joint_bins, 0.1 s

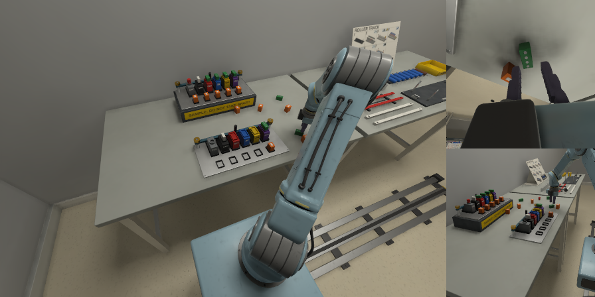R joints 51 40 7 93 -21 55 -105, 440 -402 49, 0 -1 -100, 75 -66 1, 31. Torso joints 453. Base. Head -20 50. Camera 12 158 616, 60 -23 -77, -35 -94 0

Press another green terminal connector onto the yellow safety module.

127 130 128 129 129 124 130 109 128 128 128 128 128 128
